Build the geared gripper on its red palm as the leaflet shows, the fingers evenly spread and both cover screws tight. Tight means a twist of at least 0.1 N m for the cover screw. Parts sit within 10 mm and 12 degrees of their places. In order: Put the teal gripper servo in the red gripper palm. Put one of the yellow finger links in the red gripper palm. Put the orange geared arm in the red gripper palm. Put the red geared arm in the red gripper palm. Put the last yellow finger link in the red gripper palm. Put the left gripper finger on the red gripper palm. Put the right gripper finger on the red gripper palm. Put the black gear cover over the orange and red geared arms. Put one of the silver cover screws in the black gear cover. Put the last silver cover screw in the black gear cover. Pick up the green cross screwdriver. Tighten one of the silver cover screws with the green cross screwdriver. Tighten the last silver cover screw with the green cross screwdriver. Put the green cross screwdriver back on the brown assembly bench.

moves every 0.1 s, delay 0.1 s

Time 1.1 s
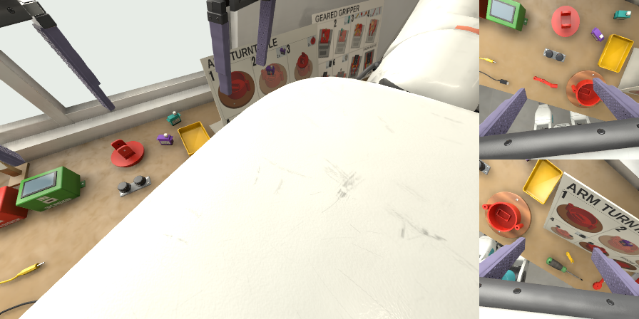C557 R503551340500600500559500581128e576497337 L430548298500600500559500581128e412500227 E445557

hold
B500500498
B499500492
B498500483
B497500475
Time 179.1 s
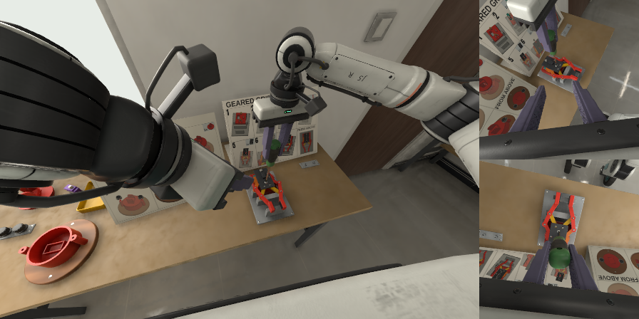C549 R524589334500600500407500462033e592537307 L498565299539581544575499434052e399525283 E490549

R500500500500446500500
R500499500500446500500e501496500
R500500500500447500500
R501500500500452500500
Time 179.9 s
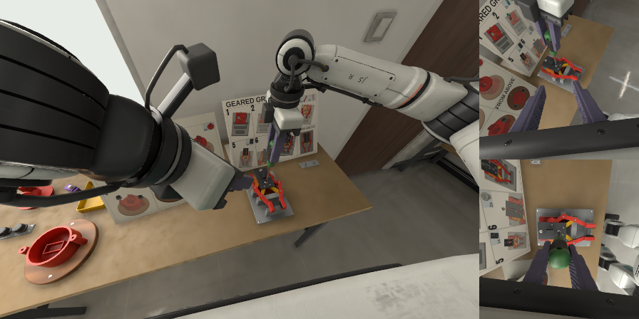C549 R524590334500600500511500401033e593537307 L498565299539581544575499434052e399525283 E490549

R499504500500545500500
R500504500499554501500
R500504500500557501500
R500504500500557500500
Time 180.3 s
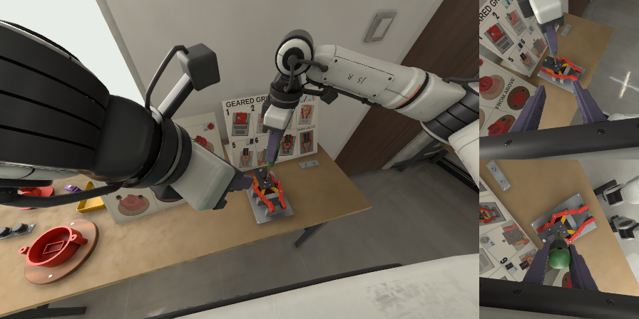C549 R524590334500600500446500416033e592537307 L498565299539581544575499434052e399525283 E490549

R499504500499557500500
R500504501499558501500
R500504500500557501500
R500504500500553500500e503498499
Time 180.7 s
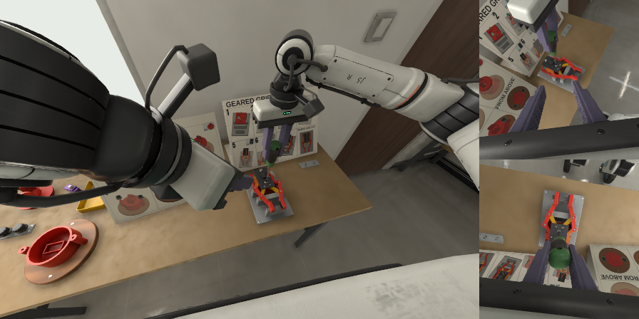C549 R524590335500600500401500486033e592537307 L498565299539581544575499434052e399525283 E490549

R499505500500545500500
R500505500500527500500
R500505500500510501500
hold
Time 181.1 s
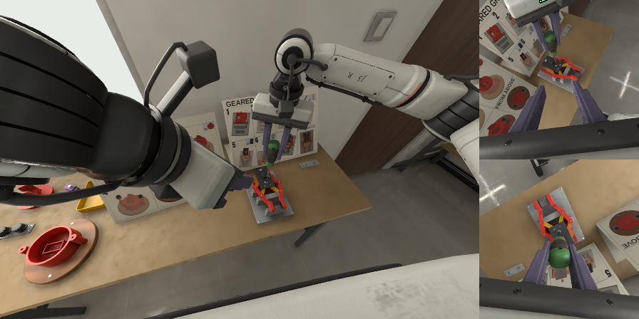C549 R524589334501600500407501537033e592536307 L498565299539581544575499434052e399525283 E490549

hold
R499497500
R499489501500499500500
R499484502500487501500
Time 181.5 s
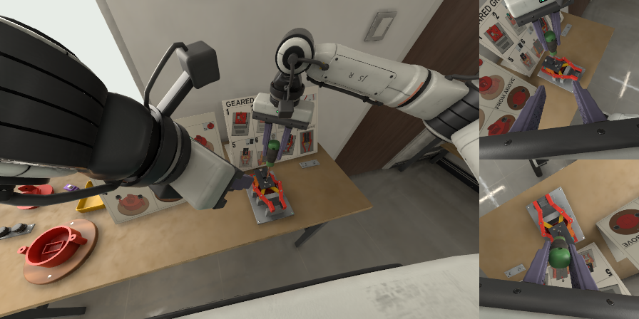C549 R524589334500600500407500537033e593536307 L498565299539581544575499434052e399525283 E490549

R499484503500473501500
R499494504500461500500
R499498506500454499500e495495502
R498500506500452500500e497489501
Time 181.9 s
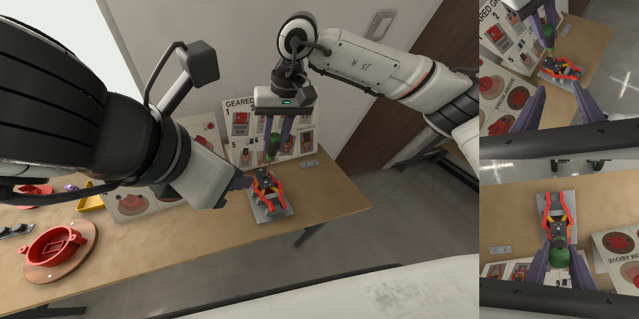C549 R524584336500600500400500491033e591534307 L498565299539581544575499434052e399525283 E490549

R498499506500451500500e497492501
R499500506501451500500e498497501
R499500507500451501500
R498500506500451500500
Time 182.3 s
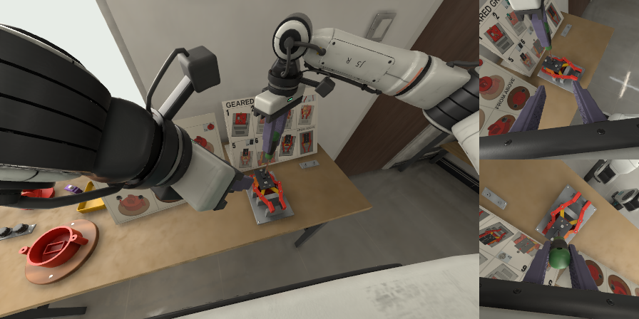C549 R523585339500600500434500425033e590532308 L498566299539581544575499434052e399526283 E490549

R498500506500451500500
R498500506500451500500
R498500506500451500500
R499500506500451500500
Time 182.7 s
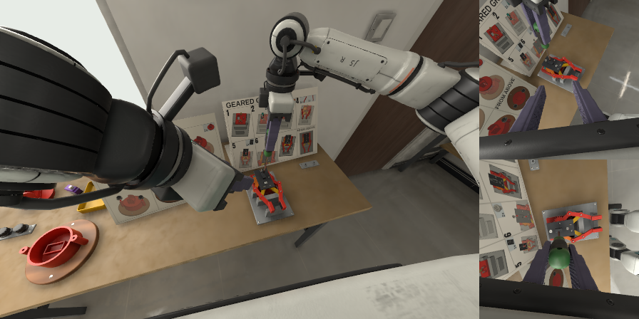C549 R522585342500600499503499400033e588532309 L498566299539581544575499434052e399526283 E490549

R499499506500451500500
R498499506500451500500
R498500506500451500500
R499500506500451500500
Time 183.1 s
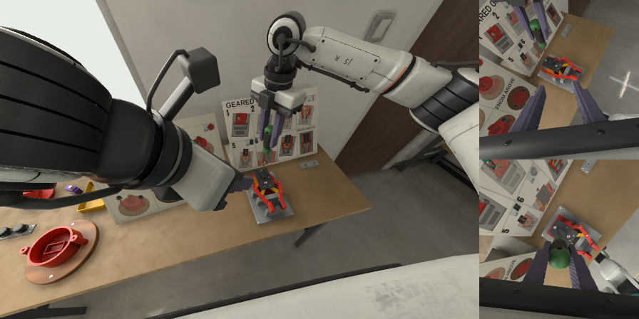C549 R522585344501600499571499429033e586533309 L498566299539581544575499434052e399526283 E490549

R499500506500452500500
R498500506500454500500
R498502506500458500500
R499505504500470500500
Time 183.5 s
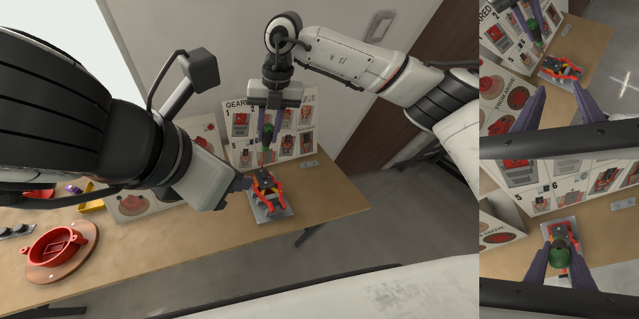C549 R521585347501600499600499494033e584533310 L498566299539581544575499434052e399526283 E490549

R500508502500482500500
R500505501500491500500
R500502500
hold
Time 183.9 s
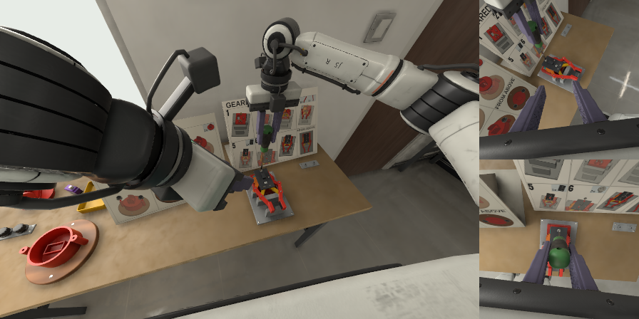C549 R521588348501600499598499519033e584534310 L498566299539581544575499434052e399526283 E490549

hold
R501499500501500501500
hold
R501500500500500501500
R500502500
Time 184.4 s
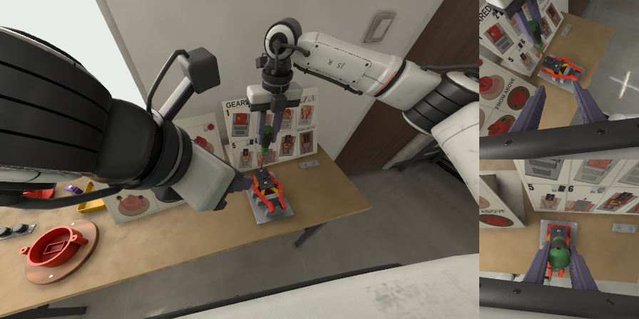C549 R521588348500600500598500518033e585534310 L498566299539581544575499434052e399526283 E490549

R500503500
R500504500
R500504500
R500504500
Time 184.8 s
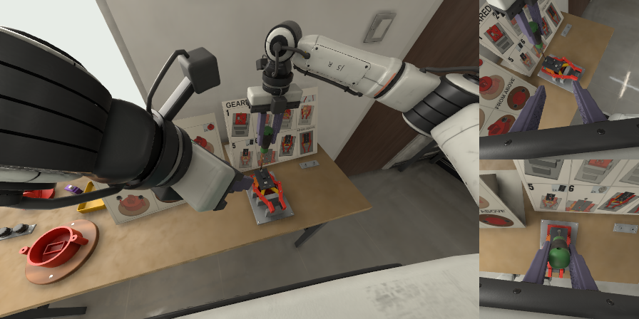C549 R521589348500600500598500519033e585535310 L498566299539581544575499434052e399526283 E490549

R500503500
hold
hold
R500503500500521500500
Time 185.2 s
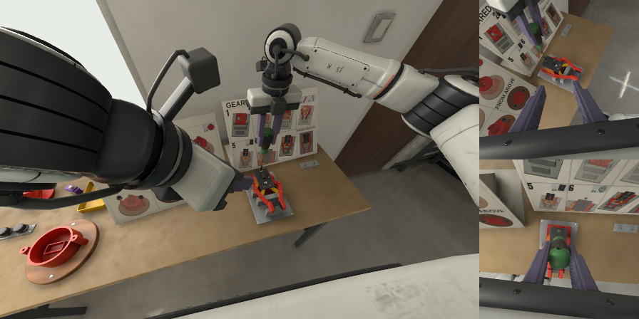C549 R521590348500600500598500519033e585535310 L498566299539581544575499434052e399526283 E490549

R499503500500542500500
R499503500500551500500
R500503500500555501500
R500503500500556501500
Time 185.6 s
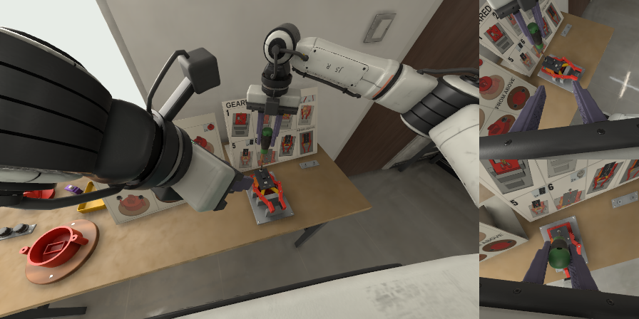C549 R521590348500600500595500468033e584536310 L498566299539581544575499434052e399526283 E490549

R499503500500556501500e502499500
R499503500500556500500
R499503500500556500500
R499503501500556501500
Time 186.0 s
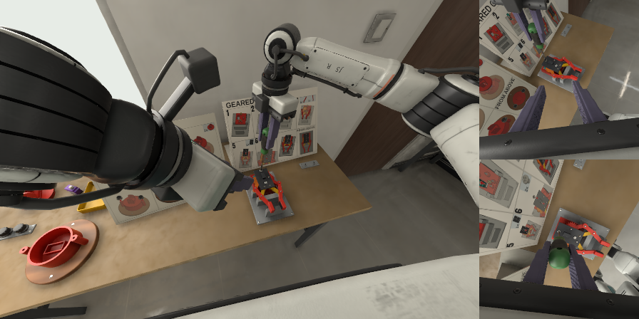C549 R521590348500600500538500407033e585535310 L498566299539581544575499434052e399526283 E490549

R499503501500556501500
R499503501500556501500
R499503501500556501500
R499503501500557501500
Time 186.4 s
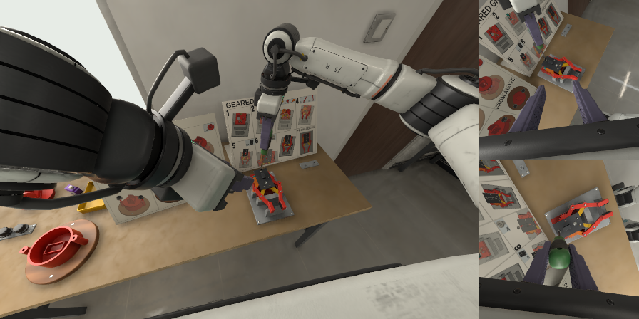C549 R521590348500600500455500411033e584536310 L498566299539581544575499434052e399526283 E490549

R499503500500557501500
R499503500500556501500
R499503501500556501500
R500503501500556501500e502499500
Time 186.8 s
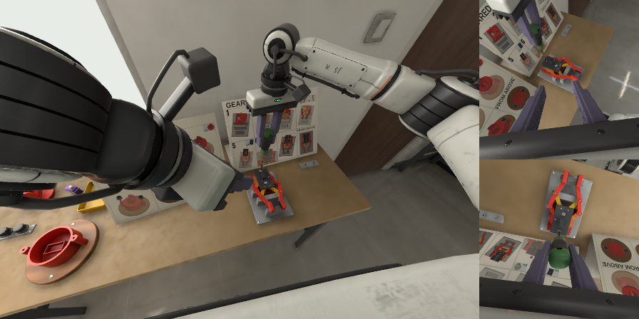C549 R521590348500600500403500476033e584536310 L498566299539581544575499434052e399526283 E490549

R500503501500556501500
R500503501500556501500
R499503501500556500500
R499503501500556500500
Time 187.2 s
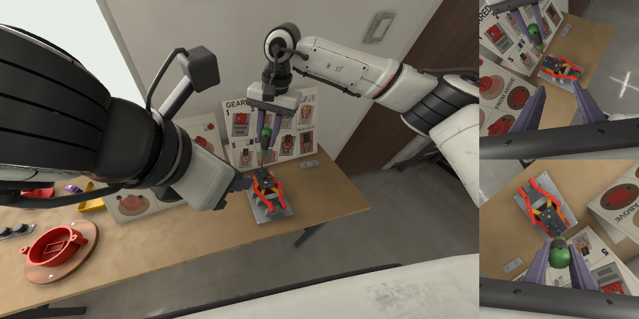C549 R521589348500600500418500558033e584535310 L498566299539581544575499434052e399526283 E490549

R500503500500555500500
R500503500501551501500
R500503500500544501500
R500503501500526501500
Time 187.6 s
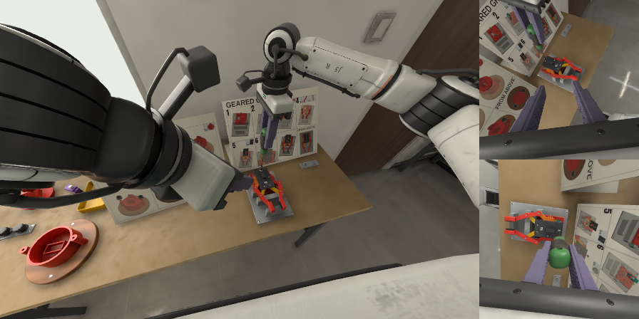C549 R521589348500600500486500599033e584536310 L498565299539581544575499434052e399526283 E490549

R499503501500509500500
hold
R500503500
hold
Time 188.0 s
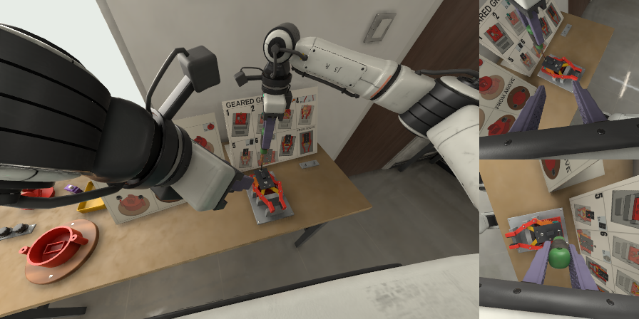C549 R521589348500600500510500600033e584536310 L498566299539581544575499434052e399526283 E490549

R500500500501498501500
R500498500500493501500
R499496501500476500500
R499496500501458500500
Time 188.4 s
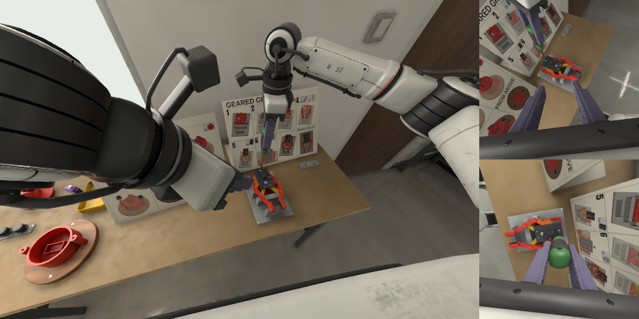C549 R521589348500600500505500600033e585536310 L498566299539581544575499434052e399526283 E490549

R500498500501448500500
R500499500501444500500
R499500500500442500500
R499500500500442500500
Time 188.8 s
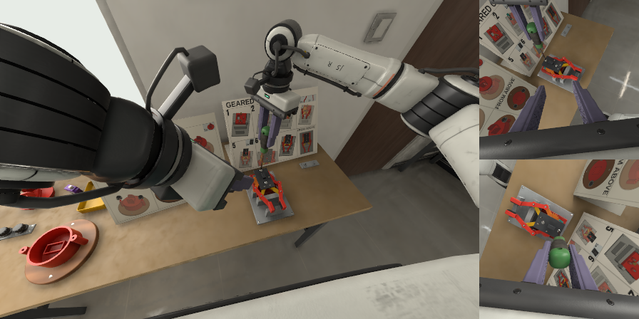C549 R521588348500600500435500576033e585535310 L498565299539581544575499434052e399526283 E490549

R500500500500443500500
R500500500501443500500
R500500500501442500500
R500499499500442500500
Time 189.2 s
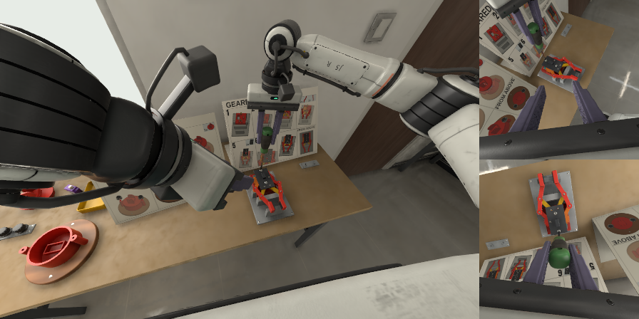C549 R521588348500600500400500498033e584535310 L498565299539581544575499434052e399526283 E490549

R500499499500442500500
R499500500500442500500
R500500500500443500500
R500500499500443500500
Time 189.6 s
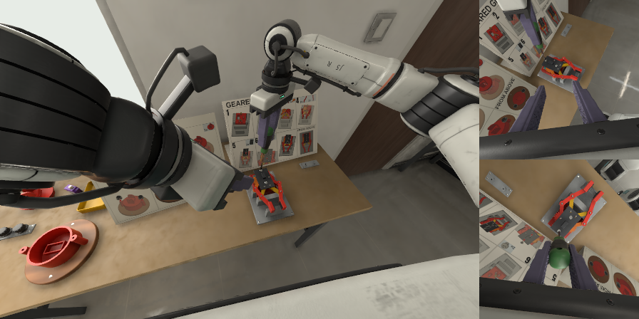C549 R521588348500600500439500421033e584535310 L498566299539581544575499434052e399526283 E490549

R500500500501442500500
R500500500501442500500
R501500499500442500500
R501500499500442500500
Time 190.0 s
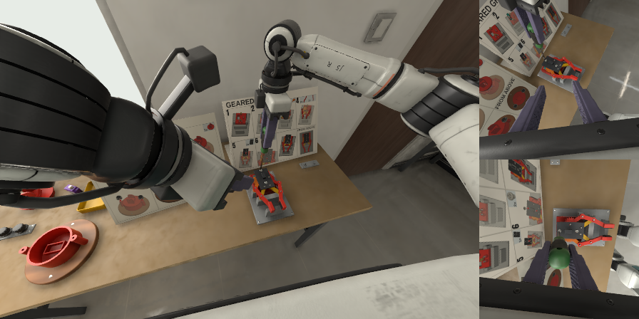C549 R521588348500600501523501403033e585535310 L498566299539581544575499434052e399526283 E490549

R500499500500443500500
R500499500500444500500
R500500500500447500500
R501502501501456499500
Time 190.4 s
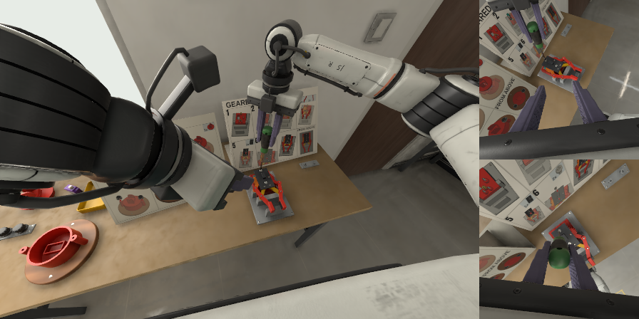C549 R521588348499600500590501456033e585535310 L498566299539581544575499434052e399526283 E490549

R501504501501476499500
R500506500500499500500
R499504500500525501500e502499500
R499503500500545500500
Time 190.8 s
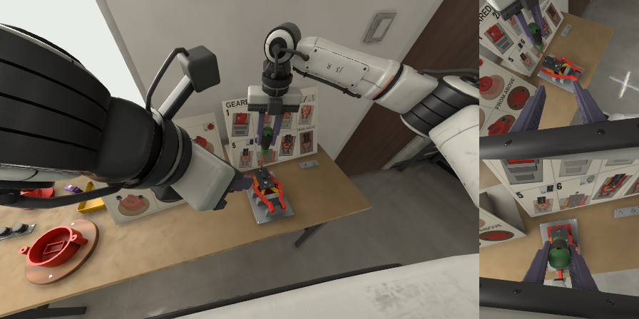C549 R521589348500600500600500492033e585536310 L498566299539581544575499434052e399526283 E490549

R499503500500554501500
R499503500500557501500
R499503500500558501500
R499503500500559501500
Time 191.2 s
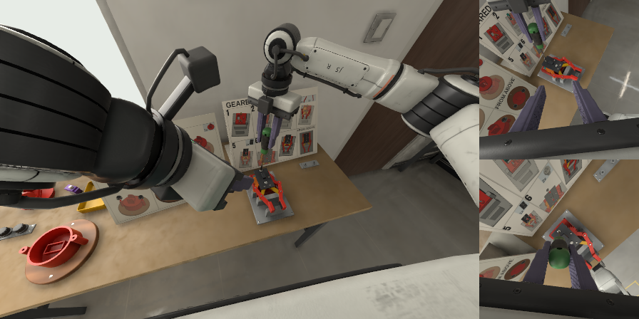C549 R521590348500600500567500425033e585535310 L498566299539581544575499434052e399526283 E490549

R499503500500559501500
R499503501500558501500
R499503501500558501500
R499503501500558501500
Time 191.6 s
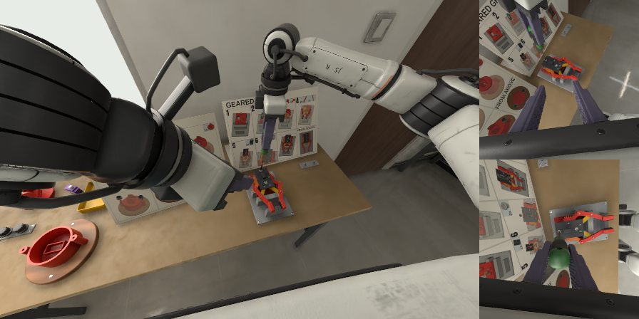C549 R521590348500600500484500401033e584536310 L498566299539581544575499434052e399526283 E490549

R499503501500558501500
R499503501500558501500
R500503500500559501500
R500503500500559501500e502499500
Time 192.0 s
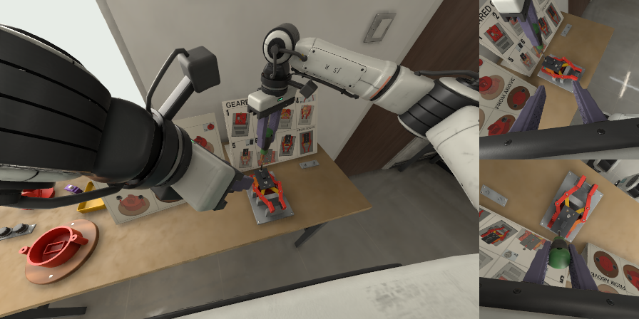C549 R521590348500600500414500449033e584536310 L498566299539581544575499434052e399526283 E490549

R500503501500558501500
R499503501500558500500
R499503501500558500500
R500503500500558501500
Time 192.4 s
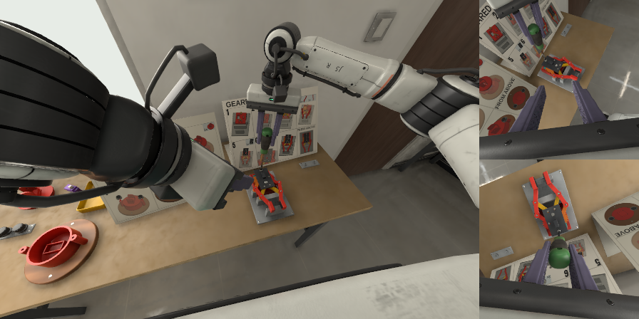C549 R521589348500600500406500535033e584536310 L498565299539581544575499434052e399525283 E490549

R500503500500559501500
R500503500500558501500
R500503500500553500500
R500503501500545500500
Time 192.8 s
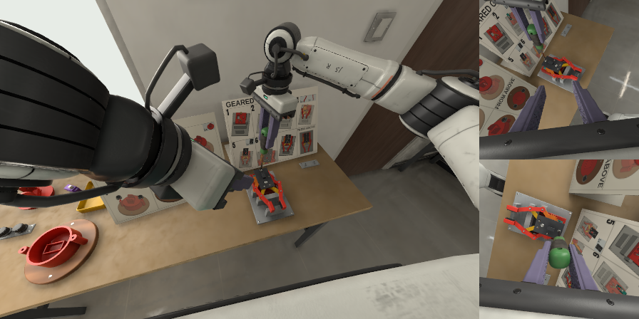C549 R521589348500600500467500594033e584536310 L498565299539581544575499434052e399525283 E490549

R500503501500527500500
hold
hold
hold
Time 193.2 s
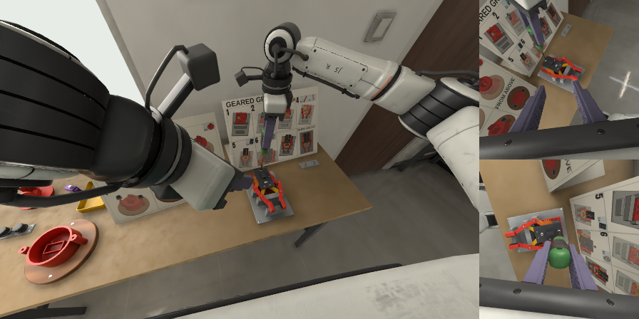C549 R521589348500600500509500600033e584536310 L498565299539581544575499434052e399525283 E490549

R500501500500499500500
R500498500500494500500
R500497500501476500500
R500496500501458501500
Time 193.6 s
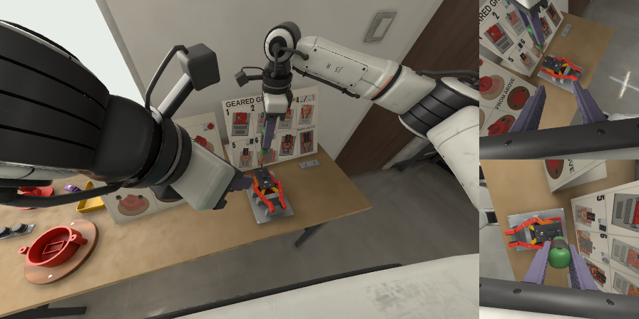C549 R521589348500600500499500600033e584536310 L498565299539581544575499434052e399525283 E490549

R499498500500448500500
R499499500500444500500
R499500500500443500500
R500500500501442500500
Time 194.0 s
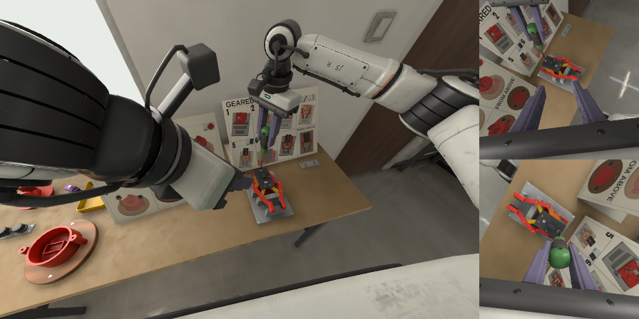C549 R521588348500600500427500569033e584536310 L498565299539581544575499434052e399525283 E490549

R500500500501442500500
R500499500501442500500
R499499500500442500500
R500500500500443500500
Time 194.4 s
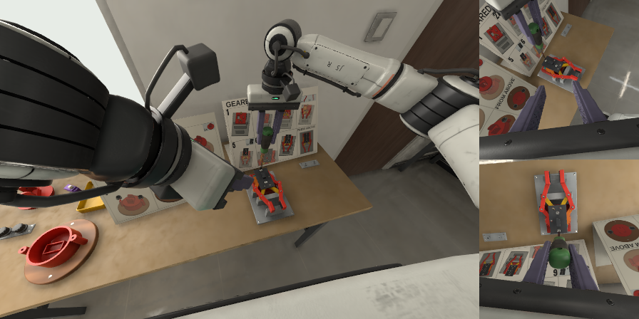C549 R521588348500600500401500486033e584536310 L498565299539581544575499434052e399525283 E490549

R500500500500443500500
R500500499500442500500
R500500499500442500500
R500500500501442500500
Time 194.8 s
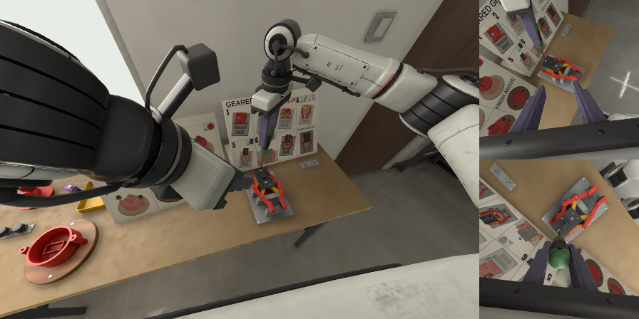C549 R521588348500600500448500414033e584536310 L498565299539581544575499434052e399525283 E490549

R500500500501442500500
R500500499500443500500
R500500500500443500500
R501500500500442500500
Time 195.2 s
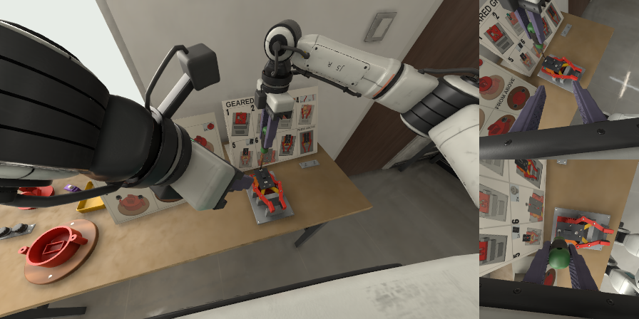C549 R521588348500600500534500406033e585536310 L498565299539581544575499434052e399525283 E490549

R501499500500442500500
R501500500501443500500
R500500500501448500500e501497500
R500502500500456499500
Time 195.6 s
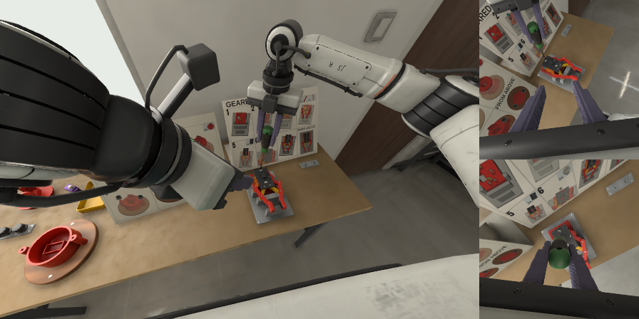C549 R521588348499600500594501466033e585536310 L498565299539581544575499434052e399525283 E490549

R500504500500476499500
R500506500500499500500
R500504500500525501500
R500504500500545501500
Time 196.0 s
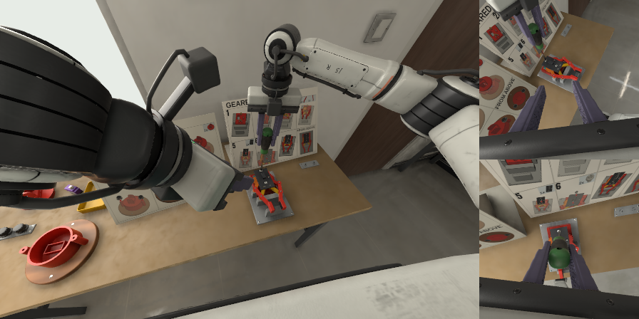C549 R521590348500600500599500487033e585536310 L498566299539581544575499434052e399526284 E490549

R499504500500555500500
R499504500500558500500
R499504500500558501500
R500504500500558501500
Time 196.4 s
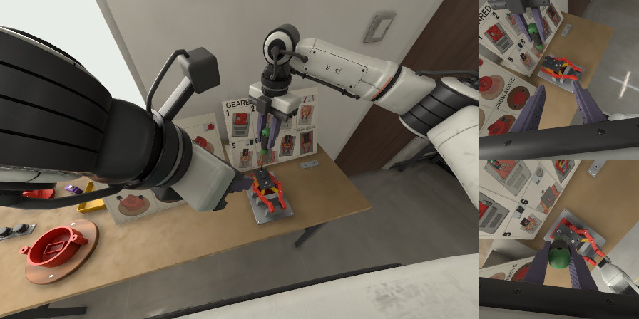C549 R521590348500600500558500418033e584536310 L498566299539581544575499434052e399526283 E490549

R499504501500558501500
R499504501499559501500
R499504501500559501500e501500500
R499504500500558501500e503499499
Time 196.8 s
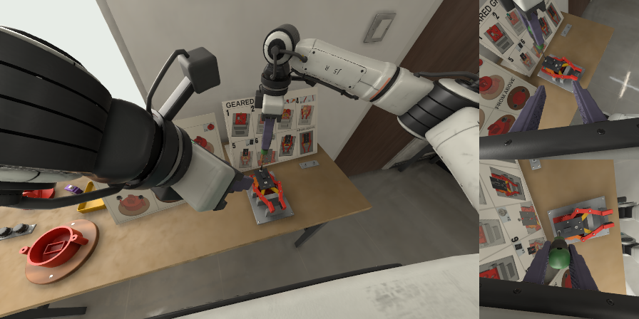C549 R521590348500600500473500404033e584537310 L498566299539581544575499434052e399526283 E490549

R499504500500558501500
R499504501500559501500
R499504501500559501500
R500504501500558501500
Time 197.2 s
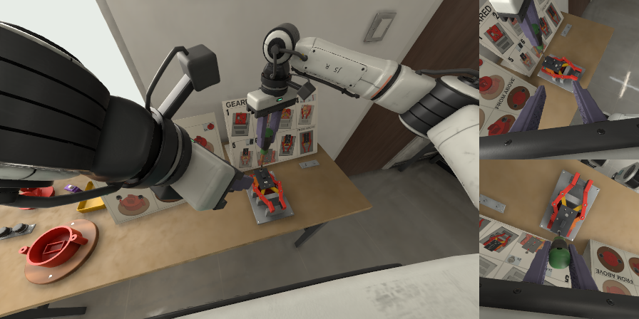C549 R521589348500600500409500460033e584536310 L498565299539581544575500434052e399526283 E490549

R500504501500558501500
R500504501500559501500
R499504500500559501500
R499504500500558500500
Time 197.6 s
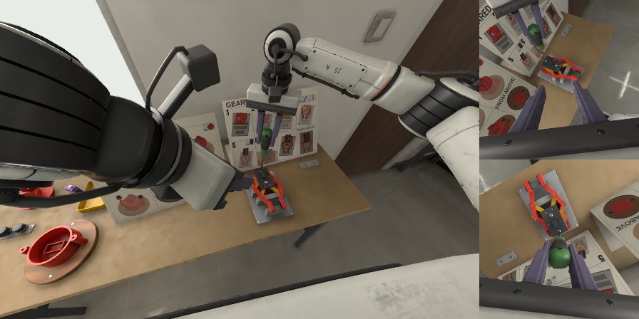C549 R521590348500600500411500545033e584537310 L498565299539581544575500434052e399526283 E490549

R500504501500558500500
R500504501500558501500
R500504501500553501500
R500504500500545501500
